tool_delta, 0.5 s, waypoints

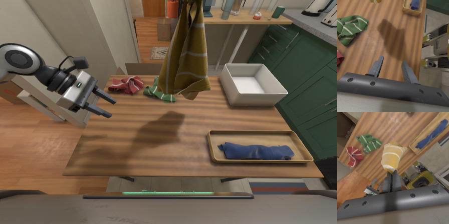R 43 36 298, 0 100 0, 82 0 -58, 2. L -203 307 240, 58 82 1, 0 0 -100, 50. Base. Head 0 54. Camera 1338, 0 81 58, 100 0 0

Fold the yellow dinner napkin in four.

R505499506500500517498 L517492512516520515500
